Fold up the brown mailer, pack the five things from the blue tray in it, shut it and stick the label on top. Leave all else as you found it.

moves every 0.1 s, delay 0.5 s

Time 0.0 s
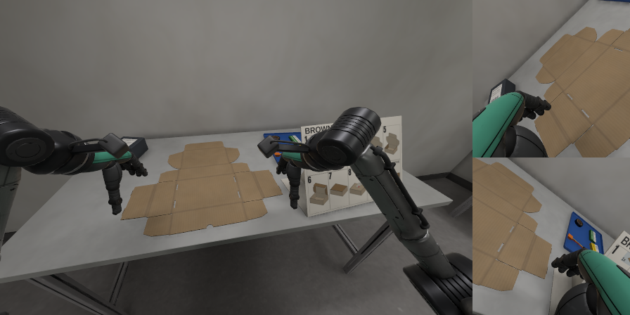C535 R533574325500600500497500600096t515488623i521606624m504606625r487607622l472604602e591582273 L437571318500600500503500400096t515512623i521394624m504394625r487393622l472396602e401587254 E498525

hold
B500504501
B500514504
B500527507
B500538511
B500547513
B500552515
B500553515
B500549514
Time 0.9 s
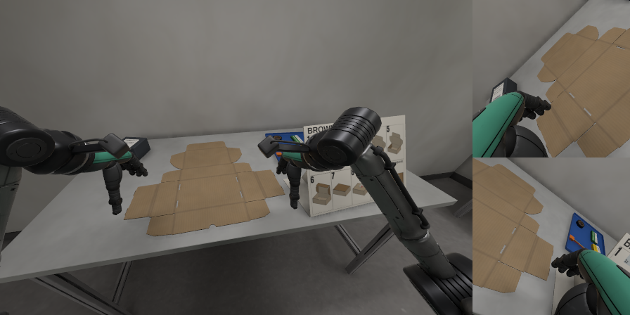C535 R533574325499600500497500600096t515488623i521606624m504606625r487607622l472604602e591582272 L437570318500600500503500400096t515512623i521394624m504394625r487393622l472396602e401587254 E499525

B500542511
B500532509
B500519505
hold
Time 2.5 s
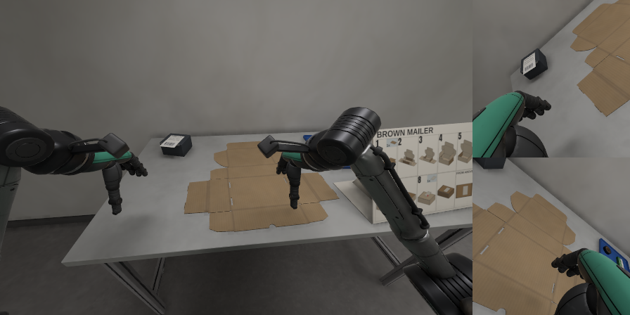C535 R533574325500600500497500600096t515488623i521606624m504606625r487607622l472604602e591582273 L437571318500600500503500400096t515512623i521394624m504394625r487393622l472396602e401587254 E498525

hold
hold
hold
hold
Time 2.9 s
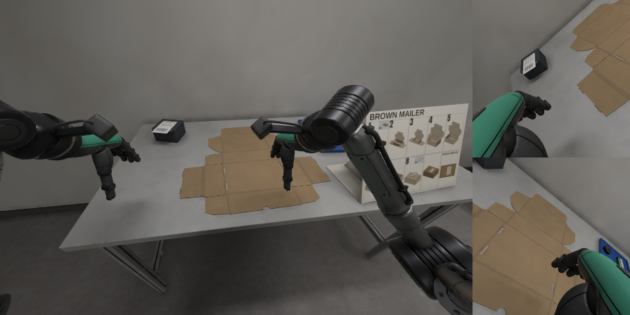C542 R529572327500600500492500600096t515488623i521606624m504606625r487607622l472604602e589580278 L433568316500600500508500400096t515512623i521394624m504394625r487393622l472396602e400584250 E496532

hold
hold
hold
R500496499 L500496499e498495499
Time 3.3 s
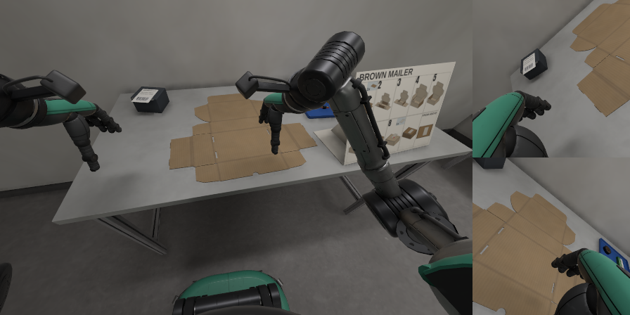C550 R523569330500600500486500599096t515488623i521606624m504606625r487607622l472604602e586577284 L428566314500600500513500401096t515512623i521394624m504394625r487393622l472396602e399582246 E492540

R500490499e496494497 L500490499e495487496
R500485499e494491495 L500485499e494480493
R500488500e495492494 L500488499e494480492
R500496500e497497495 L500496500e494488493
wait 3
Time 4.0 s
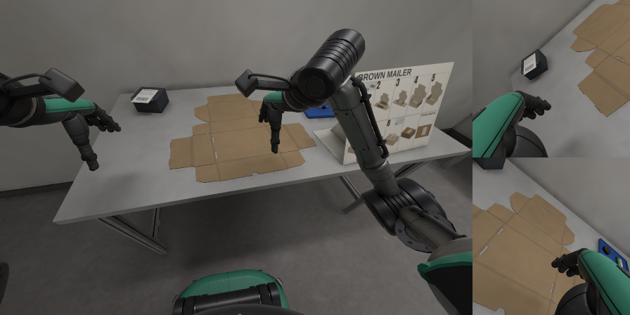C550 R523568331500600500486500599096t515488623i521606624m504606625r487607622l472604602e585578285 L428565314500600500513500401096t515512623i521394624m504394625r487393622l472396602e397581246 E492540

hold
hold
Lt517491502i501493497m500497500
Lt548461497i502480490m500484497r499493498l499498499
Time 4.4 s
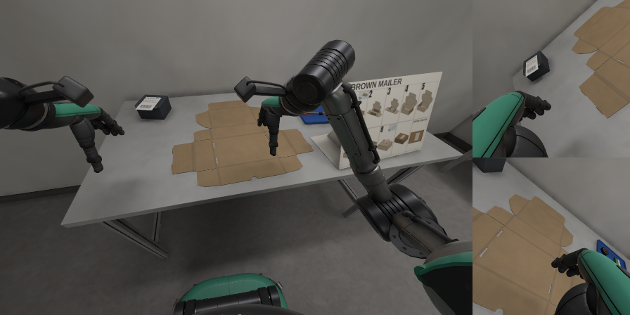C548 R522570333500600500486500599096t515488623i521606624m504606625r487607622l472604602e583580285 L428567316500600500513500401096t515512623i521394624m504394625r487393622l472396602e395580246 E492540

Lt559431479i504471482m500471491r498479491l496494496
L500500500t537412459i505469476m500463482r497474486l492488490
Lt498421455i504481482m500471481r496473481l491486488
Lt481451470i502491490m501485488l492487487
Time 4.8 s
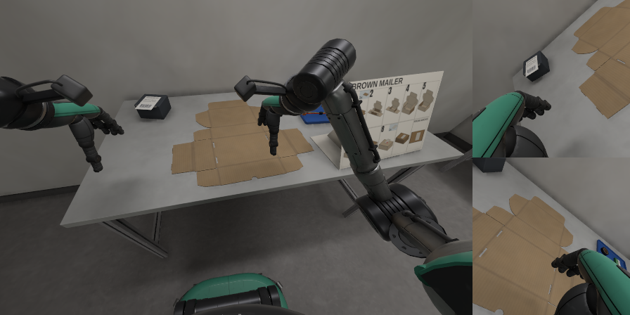C549 R522570333500600500486500599096t515488623i521606624m504606625r487607622l472604602e583580285 L428567316500600500513500401096t515512623i521394624m504394625r487393622l472396602e395580246 E492540

Lt482477486m501493493r498490491
Lt491492494i500497496r499496495
Lt494497499m500498498l499498497
Rt517509502i501507497m500503500r500501500
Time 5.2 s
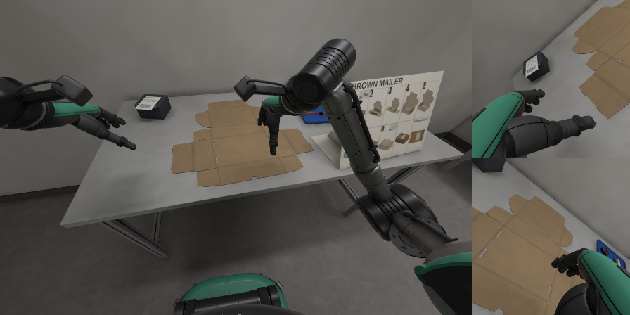C549 R522570333500600500486500599096t515488623i521606624m504606625r487607622l472604602e583580285 L428567316500600500513500401068t578447605i525366607m504364616r486374614l468391599e395580246 E492540

Rt548539497i502520490m500516497r499508497l499502499 Lt498499501
Rt559569479i504529482m500529491r498521491l496506496
Rt537588459i505531476m500537482r497526486l492512490
Rt498579455m500529481r496526482l491514487
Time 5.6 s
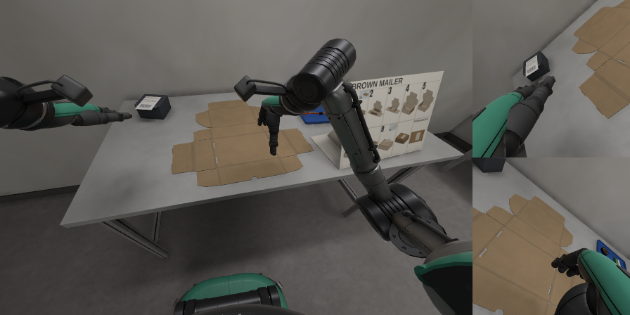C549 R522570333500600500486500599096t515488623i521606624m504606625r487607622l472604602e583580285 L428567316500600500513500401030t560398575i527360601m505348603r483356599l461379588e395580246 E492540

Rt481549471i502509490m501515489r497516486l492513487
Rt482523486m501507493r498509491
Rt489508496i500502497r499505495
R502500502l499503496 L501501501
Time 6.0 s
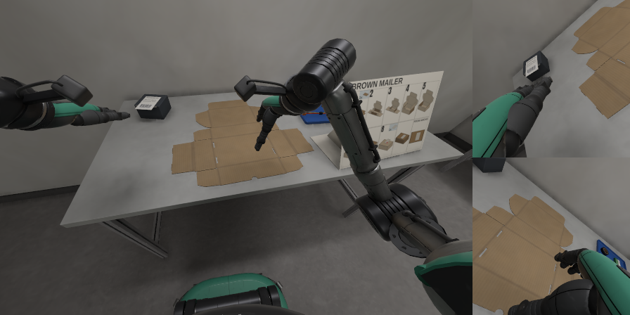C549 R522570333500600500486500599086t562522620i523623615m504623622r487616618l471606601e583580285 L428567316500600500513500401028t556396574i526360601m505347602r482356597l461380589e395580246 E492540

R509500510499499500500m500499500r500501499e514491501 L507508509498501500500e495493502
R518500521498497499500m500503496e527480501 L515517518496501500500e491486506
R527500531497496499500e534471501 L522524527495501500500e492482512
R533500537496496499500e530472499 L526528532495502499500e501487519
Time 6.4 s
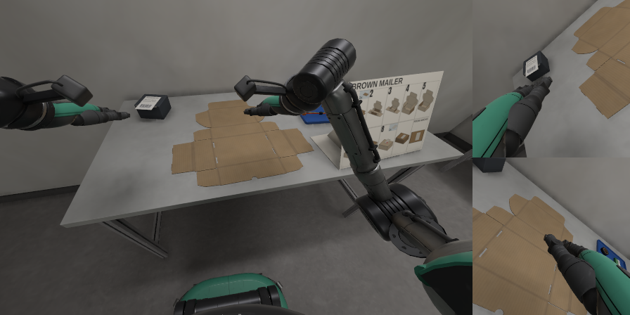C549 R522570333500600500486500599031t562600576i527641601m505652604r483642600l461620589e583580285 L428567316500600500513500401028t556396574i526360601m505347602r482355597l461380589e395580246 E492540

R536500539496495500500e520480499 L526530534495502499500e513498524
R537500539496495500500 L526530535495502499500
R537500538496495499500 L526530535494502499500
R536502538496495499500m500499500 L527531536494502499500
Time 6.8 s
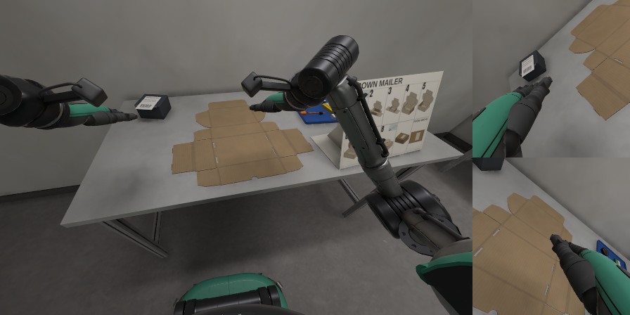C549 R526570337501600498484502599026t556604575i526640601m505649608r482645598l461621588e589576285 L431570320500600497512497401028t556396574i526360601m505347602r482355597l461380589e394577247 E492540

R532511536496495499500m500503496 L527532535495502499500
R528522533496495498500 L526531533496502499500
R522534527497495498500 L522525528496501499500
R518542521497495499500 L518520522497501499500
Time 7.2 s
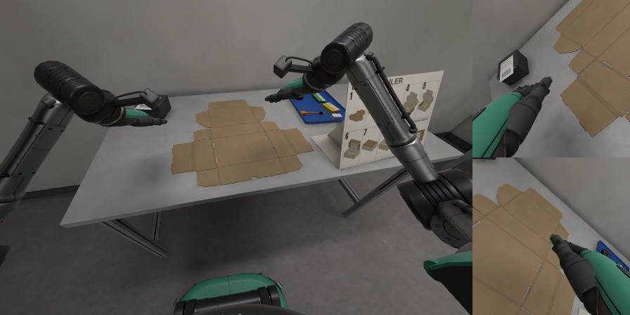C549 R540570353502600492477509597027t556604575i526640601m505650606r482645598l461621588e598567285 L441583333501599488510488401028t556396574i526360601m505347602r482355597l461380589e398574257 E492540

R515545517497495499500 L510511512499501500500
R514544515496495498500 L504503504
R512538513497496498500
R510530510498497499500
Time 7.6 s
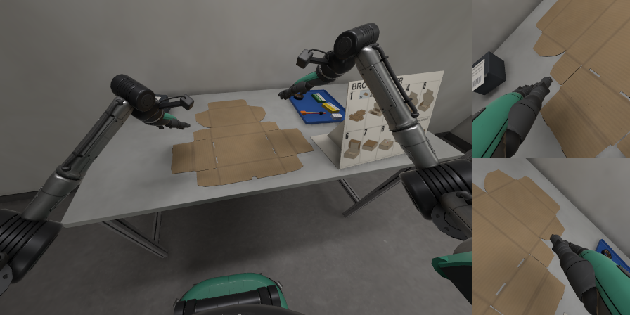C549 R554575368505599485470516594026t556604575i526640601m505649607r482645598l461621588e597563288 L452596348501598479507479403028t556396574i526360601m505347602r482355597l461380589e410576268 E492540

R506518505
hold
hold
hold
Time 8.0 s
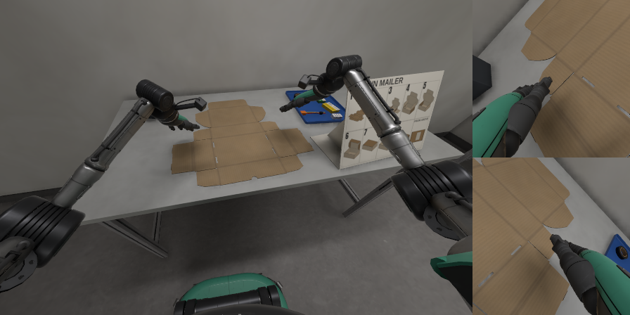C549 R562593376508597479464522591027t556604575i526640601m505650606r482645598l461621588e594565289 L457601354501597475506475403028t556396574i526360601m505347602r482355597l461380589e416575272 E492540

hold
hold
R499499500
R499499500 L499499500
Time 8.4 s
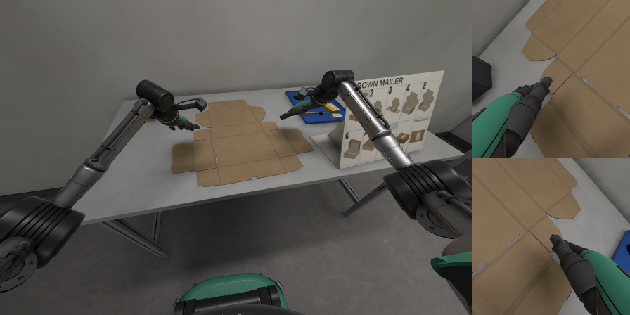C549 R565601378509597477462524589027t556604575i526640601m505650606r482645598l461621588e592566290 L457601354501597476506476403028t556396574i526360601m505347602r482355597l461380589e416575272 E492540

hold
hold
hold
R499510499 L501509499
R499520498 L501520498
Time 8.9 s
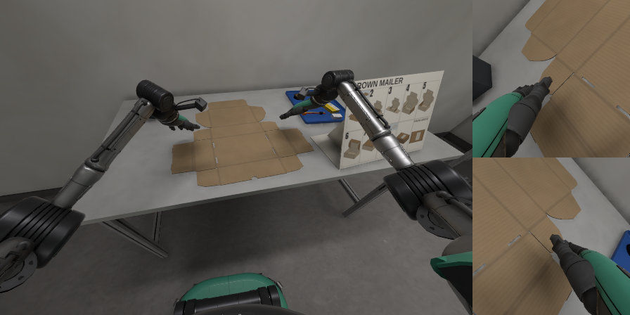C549 R564601378509597478462524589027t556604575i526640601m505650606r482645598l461621588e592566290 L457601354501597476506476403028t556396574i526360601m505347602r482355597l461380589e416575272 E492540

R499526497 L501526498
R500526497 L500526498
R500523498 L500523499
R499518498 L500518499
R498509494 L503509497
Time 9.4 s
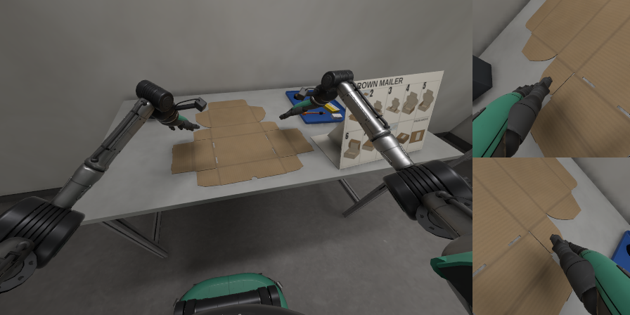C549 R564602378509597478462524589027t556604575i526640601m505650606r482645598l461621588e592567289 L457603354501597476506476403028t556396574i526360601m505347602r482355597l461380589e416576272 E492540

R497503490m500503496 L506503493
R498502489m501502496 L505502491i501497496
R500502488 L503502489i501497496
R501502483m502502497 L502502484i501497495
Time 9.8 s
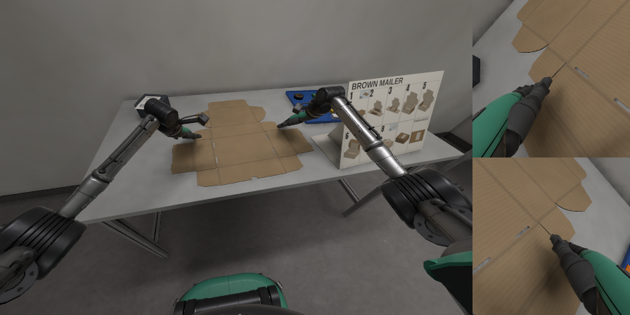C549 R564612377509597477462524589027t556604575i526640601m505650606r482645598l461621588e592571287 L457612353501597475505475403028t556396574i526360601m505347602r482355597l461380589e416579269 E492540

R502501477m502501497 L503501477i501497495m500503503
R502500470m502501497 L503500470i501497495
R501500465m502500497 L502500465498501500500i501497495m501504504e484505481
R498501460 L500500462i500497496m501504504
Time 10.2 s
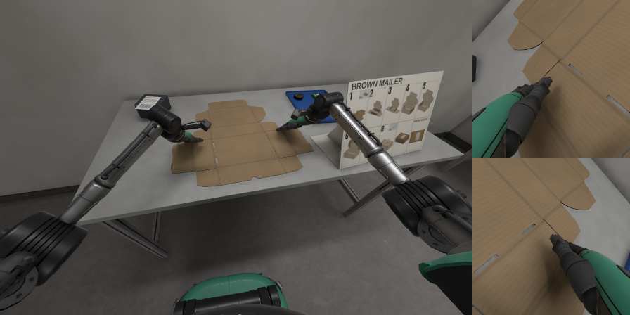C549 R563615375509597479462523590028t556604575i526640601m503653603r482645598l461621588e594573284 L458616351501597477506476403029t556396574i526359600m504345600r482355597l461380589e416581267 E492540

R495501457m502499499 L497500460m501503504
R492501458499501500500m502498500 L493500460i500498498m501504504
R490501460i501503496m501499500e514498476 L488501461m501504505
R486501464 L485501464499501500500i500498497m500503504
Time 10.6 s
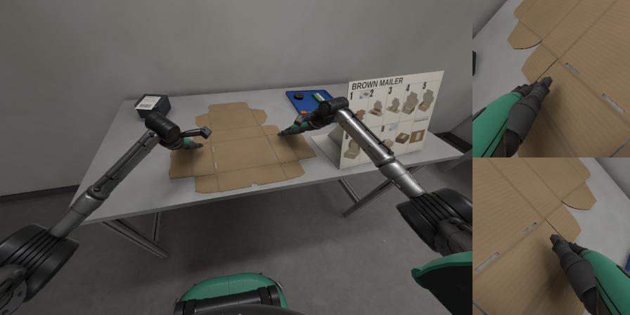C549 R564615366509597479462523590028t556604575i526640601m504654602r482645598l461621588e600574277 L460616342501597477506477403030t556396574i527358599m504345600r482355597l461380589e412584261 E492540

R483500468m500499502 L482501468i500498498m500504505
R480500472498500500500 L479501472i500500499m499503504
R479500476m500498503 L477500476i500501501
R478501480m500498503 L476500481
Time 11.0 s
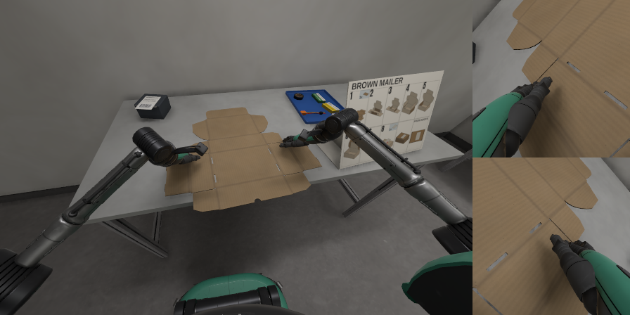C549 R562615349509597479463523590029t556604575i526641600m505655598r482645598l461621588e610574265 L458616326501597477505477403030t556396574i527357598m505346601r482355597l461380589e404585251 E492540

R479501483m500498504 L476500485m498502502
R481500488 L479501489498501500500m498502502
R483500492499500500500m502497504 L483501492
R487501495m502497504 L488501495m498503503
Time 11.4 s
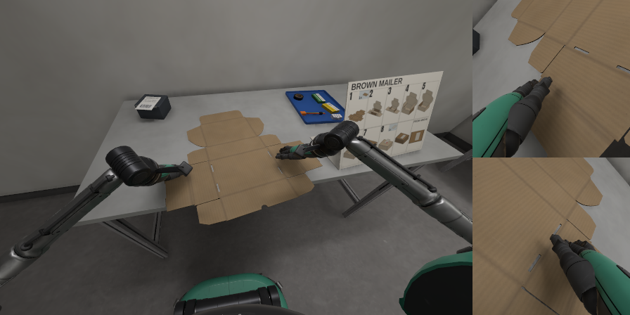C549 R555616335509597479463523590029t556604575i527641600m505655598r482645598l461621588e613573258 L451616313501597478504478403030t556396574i527355595m506346602r482355597l461380588e395583238 E492540

R491502497m503497504 L491501497
Rm503497505 L495501498m498504504
Rm503496505
Rm503495506
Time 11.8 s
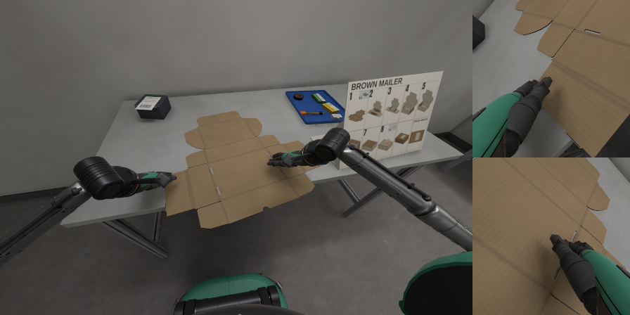C549 R548616328509597479463523590030t556604575i527641600m503656598r482645598l461621588e612576258 L443616306501597477504477403030t556396574i527356596m505346602r482355597l461380588e387576229 E492540

hold
R500500499m504495506 L499499502
R502488494498501500500 L498490509499502499500
R505478488499501500500 L496482516500506499500m498503503
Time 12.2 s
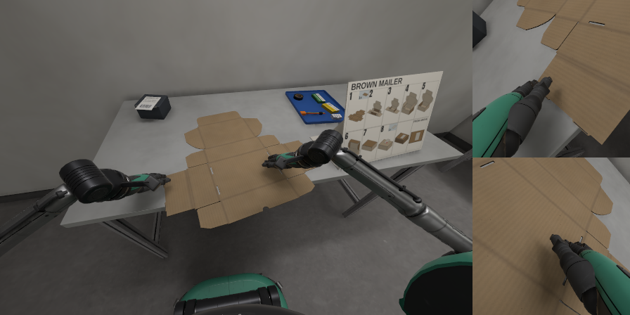C549 R543616326508597479464523590030t556604575i527641600m503655600r482645598l461621587e610578259 L438616304501597477503477403030t556396574i527356597m505346602r482355597l461379588e384573226 E492540

R502483483502495503500m500499500 L492487521504510498500m499499500
R498496479504488505500m498503497 L487498523507513496500m501497497
R495504477505483506500m498504496 L485506523509514495500
R493507477505482506500 L484509522510514495500m501497497
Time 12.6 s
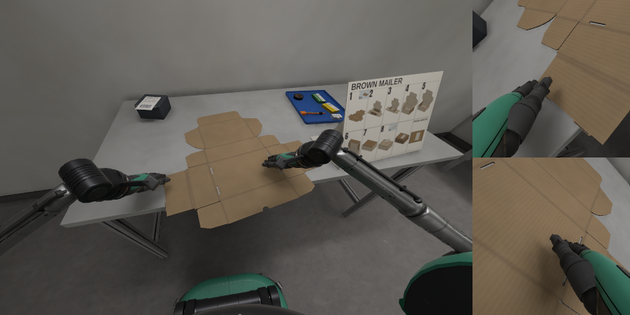C549 R543615326508597479464523591029t556604575i527641600m505653602r482645598l461621587e610577258 L438615305501597476502476403029t556396574i527356597m504348603r482355597l461379588e384573226 E492540

R492508478505483506500m499501499 L485511522510514495500m501497496
R493508478505483507500m499501498 L486511523510514494500
R494508478505483507500 L485510523510514494500
R495508477505483506500m500501498 L485510522510514495500
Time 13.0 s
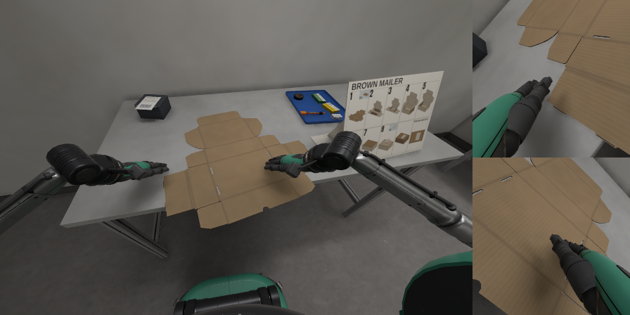C549 R543610318505599484454517587028t556604575i527641600m506652604r482645598l461622587e616572253 L434612314501598482486483403029t556396574i527356597m503348604r482355597l461379588e384571228 E492540

R494508477506483506500m500501498l500500499e506488480 L485510522510515495500
R494509477506483506500m500502497 L485511522510515495500m500497497
R494509477505483507500 L484511522510514495500
R494509477505483506500l500500499 L483512522510514495500m500497496
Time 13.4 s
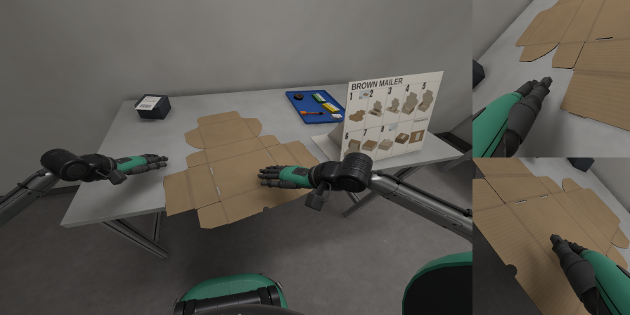C549 R540613310500600491434507575029t556604575i527641600m504654602r482645598l461622587e623563244 L429616323506600494467496406029t556396574i527356597m505348605r482355597l461379588e383570226 E492540

R495508478505483506500 L483512523510514495500m500498497
R495509478505484506500l499503497 L483512523509514495500m500500499
R496515481504486505500 L484512522509515495500m500501501
R496522485503488504500 L484511522510515496500
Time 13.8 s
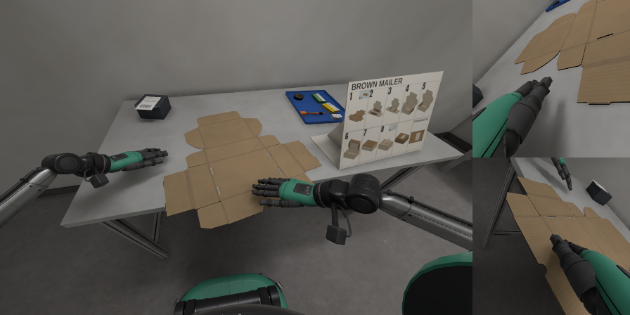C549 R537617300491600500416493553027t556604575i527641600m504651605r482645598l461620589e626557236 L422621334515599507446514417029t556396574i527356597m505348604r482355597l460379588e385573229 E492540

R498526492502493503500l500500499 L486511520509512496500
R500524497501497501500l500500499 L491509517507510497500
R501515498m501502497l500499500 L505505513
R500506499l499503496 L519501511501502500500
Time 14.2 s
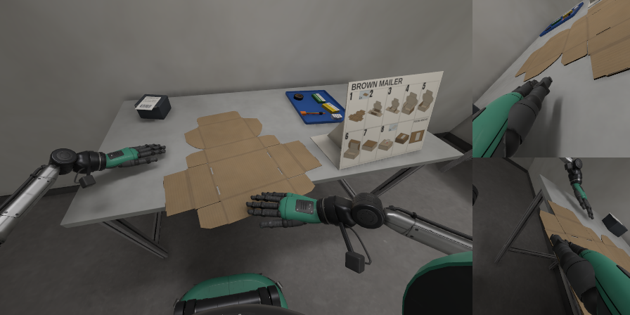C549 R534620291483598504407482533027t556604575i527641600m504651605r482645598l461619590e626555230 L416625342524596515433527431030t556396574i527356597m505346601r482355597l460379588e392579238 E492540

Rm501502498 L529499512
Rm501502497l499504495 L533497514
Rm501502497 L530497514
Rm501501497 L524497512
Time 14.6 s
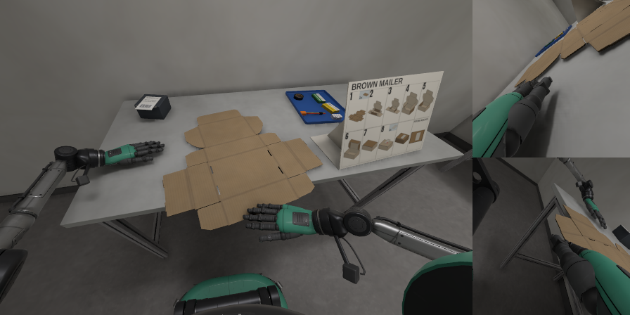C549 R533630287478597505405477521028t556604575i527641600m503653603r482645597l461619590e626556232 L411629352534591522424541450030t556396574i527356597m505347602r482355597l460379588e400579254 E492540

Rm501501497 L513498507
Rm501501497 L505499502
Rm500501496
Rm500502495r500499501
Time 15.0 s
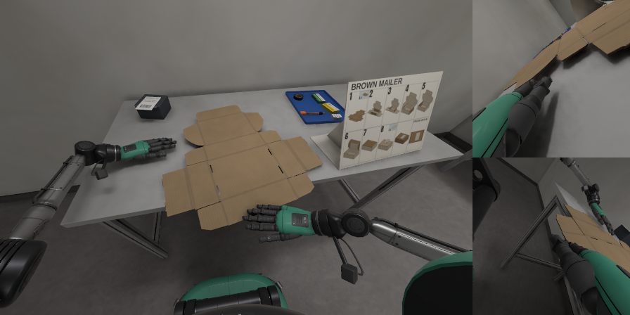C549 R533631287478597505405477521029t556604575i527641600m504654602r482646597l460620588e625557232 L423629357534591522423541451030t556396574i527356597m505347602r482355597l460379588e404580258 E492540

Rm500503494
Rm500500499r500498502l500499501
Rm500498503r500498503l500502497
R500498501499501499500r500497503l500503496
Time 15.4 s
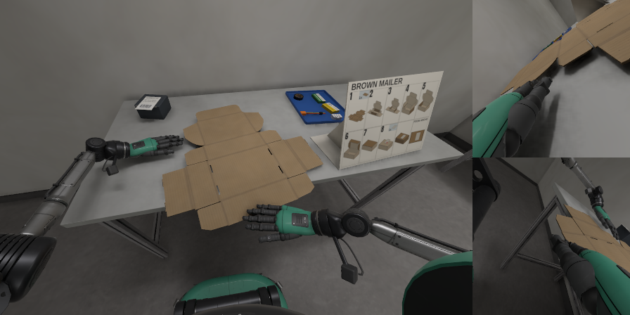C549 R533631287478597505405477521029t556604575i527641600m505654602r482645597l460621588e625557232 L428628360534591522423541450030t556396574i527356597m505347602r482355597l460379588e407581260 E492540

R498488508500505500500m500497504r500497503l500503495
R494480517500507501500r499497503
R486484525500506500500m499500502l500499500e493521508
R478490529500504500500m499500501r499501499e484539511
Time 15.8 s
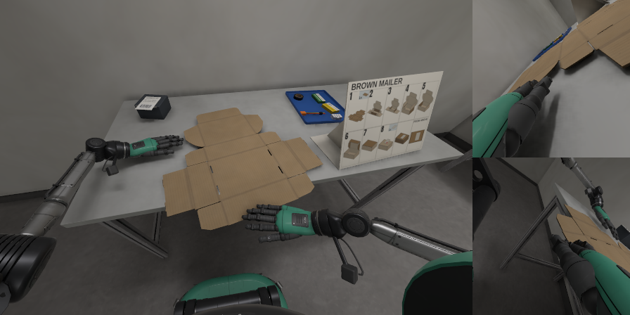C549 R533631287478597506405477521030t556604575i527641600m505656597r483646596l460620589e625557232 L428628360534591522423541450030t556396574i527356597m505347602r482355597l460379588e407581260 E492540

R473494532500503500500r500502498l499502497e477547516
R469496534500503500500e470548522
R466499535m500501499e465547527
R467501535500501500500
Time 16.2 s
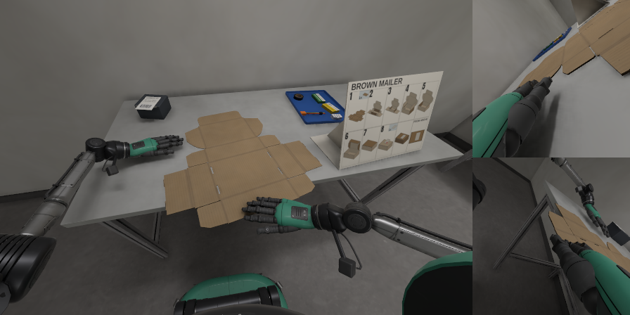C549 R531626292477597507407476528028t556604575i527641600m505653602r482643599l461621588e626557233 L428628360534591522423541450030t556396574i527356597m505347602r482355597l460379588e407581260 E492540

R474507528500501500500
R486514515
R496519503 L501501501502501501500
R501521499 L503504505507503501500
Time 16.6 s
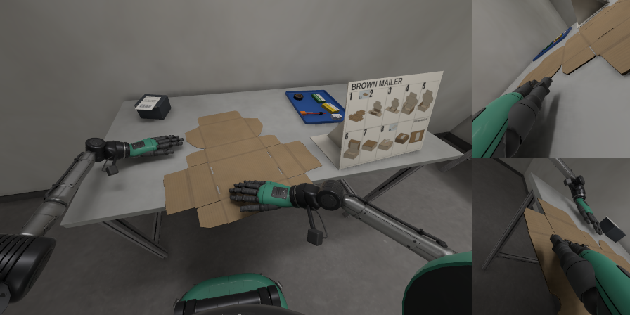C549 R519624306478597507408477532028t556604575i527641600m504653603r482645597l461620589e616575239 L428628360534591522423541450030t556396574i527356597m505347602r482355597l460379588e407581260 E492540

R502521498 L503503509512505501500
L501496511514508501500
R502514499i500496504r501497504l500502497 L498488511515510501500
R502513498497500494500i500495505m501495506r501496505 L498483511515511501500
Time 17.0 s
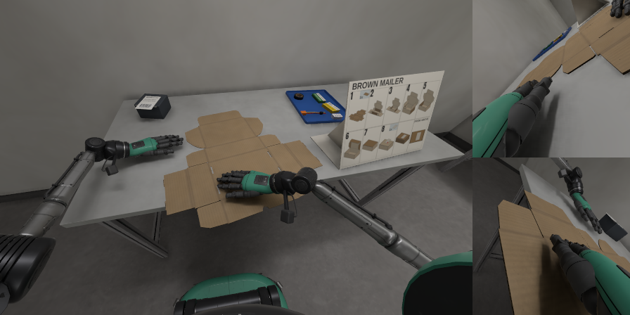C549 R510627315479597507408478533029t556604575i527642599m504654602r482645597l461620589e604587248 L428628360534591522423541450030t556396574i527356597m505347602r482355597l460379588e407581259 E492540

R502512498i500495505m501494507l499501497 L499480508515511501500
Ri500494505m501493508r500495506l499501497 L500477505515511501500
Rr500494507 L500476501514511502500
Ri500494504m500493509r500493508l500498500 L501474499514510502500
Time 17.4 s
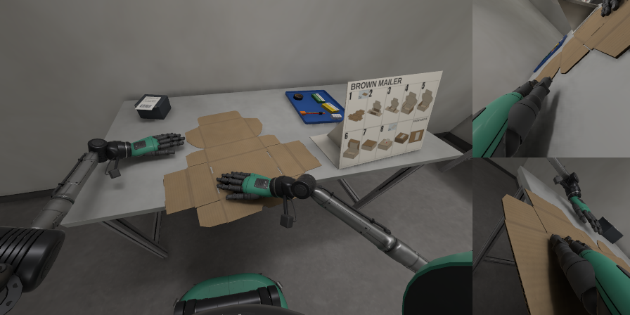C549 R510630316474596511410472532034t556604575i527647593m504658596r482648594l461622587e604588247 L429627364535587534418547466030t556396574i527356597m505347602r482355597l460379588e409581263 E492540

Ri500496504m500492509l500500499 L503471495514511502500e491498494
Ri499495505m500491510r500492509l500499502 L505468489514511502500
Ri499494506m500490512r500491510 L506467481512511502500
Ri499494507 L507469472509511501500
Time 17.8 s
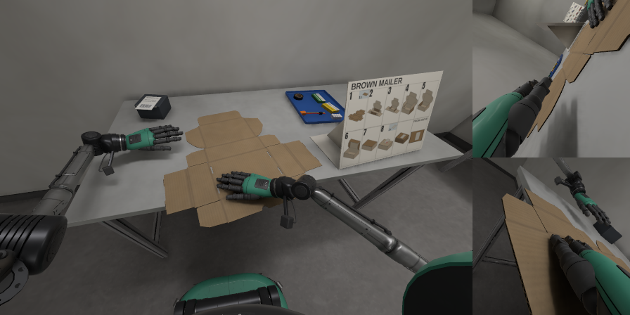C549 R510630316474596511410471532034t556604575i527647592m504658596r482648594l460623585e604588247 L429618367540578547414550490030t556396574i527356597m505347602r482355597l460379588e410577268 E492540

Ri499494508m500490512r500490511 L507473465504510501500
Ri499494508m500488514l500501500 L507480459497507501500
Rm500487515r501490511 L507488456490504502500e480503467
Ri500493508m500486515r501489511l500501499 L506495457485502503500e480499469
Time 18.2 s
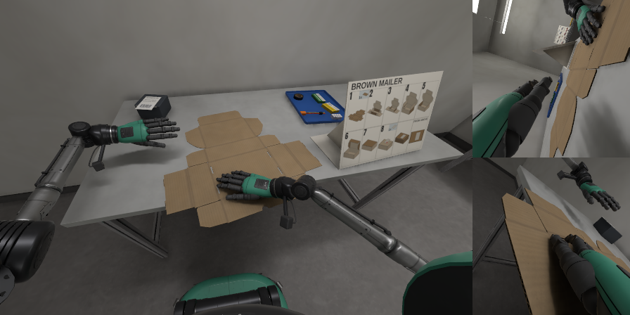C549 R510630316474596512410471532033t556604575i527646591m504658596r482648594l460622585e604588247 L431604363546569556412546514030t556396574i527356597m505347602r482355597l460379588e407577265 E492540

Ri500493508m500485515 L505499460482500503500e482496472
Ri500493508m501485515r501490511 L504501464481498503500
Ri500493508m501485515r501490510l500499500 L503502468481496503500
Ri499491510l500499500 L503503472482495503500
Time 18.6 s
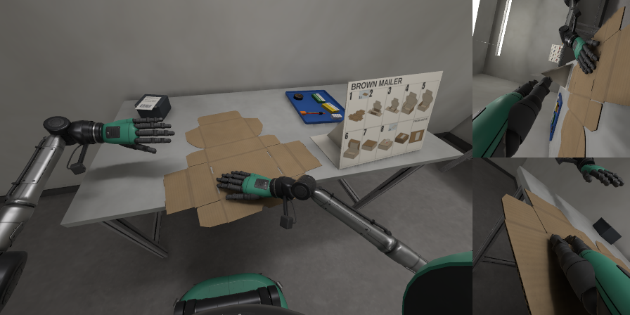C549 R509630316473596512410471532032t556604575i527645593m504657598r482647595l460623586e604588247 L434594347550569552414543526030t556396574i527356597m505347602r482355597l460379588e400580254 E492540

Ri499493509m500485515l500499500 L503504474482494503500
Ri499493509m500484515l499503496 L504505475482494502500
Ri499493508l499504494 L505509473482494502500
Ri499494507l499505494 L506515469483494501500
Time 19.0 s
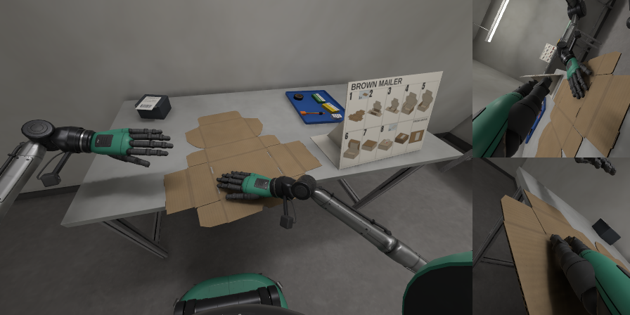C549 R509630317473595512410470532031t556604575i527644595m504655600r482645597l460621587e604588247 L436594330546582534411544514030t556396574i527356597m505347602r482355597l460379588e392579241 E492540

Ri499493508l500503496 L506520467484494500500e490490473
Ri500494506r501492508 L507522466484494500500
Rl500499500 L507521468485494500500
Ri500494506m501485514r501493507l500499501 L507519471487495500500
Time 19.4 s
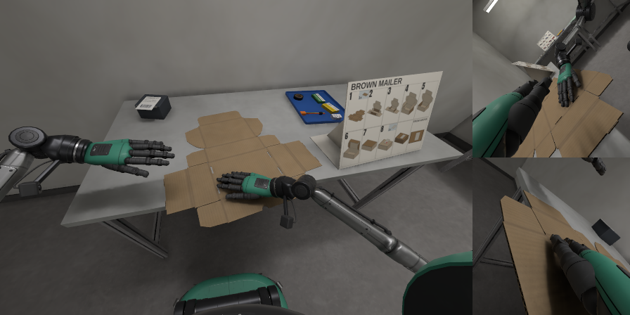C548 R509630317472595512410470532030t556604575i527644597m504654601r482644598l461620589e604588247 L437596317540590516409541495030t556396574i527356597m505347602r482355597l460379588e388576232 E492540

Ri500495505l499502497 L504512484492497500500
L499498506502501499500
Ri500495504r501494507 L494485526510505500500
Ri500495504r501494506 L492478537514507500500
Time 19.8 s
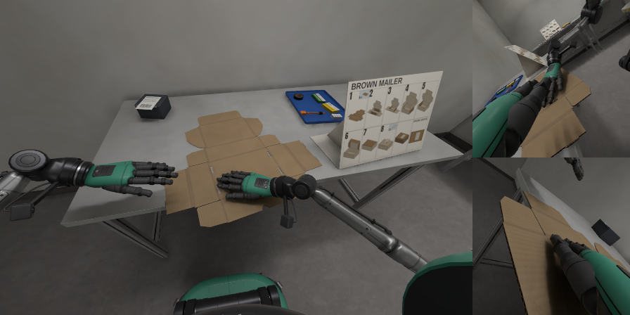C549 R509629317472595512410470532030t556604575i527643598m504654602r482644599l461621588e604588247 L440604302538592498410537477030t556396574i527356597m505347602r482355597l460379588e384572221 E492540

Ri500495503m500485514 L491477541516507500500
Ri500496502 L492479540517507499500
Ri499497502r500494506 L493483538517506499500
Ri499495503m500484515 L494490535517505498500
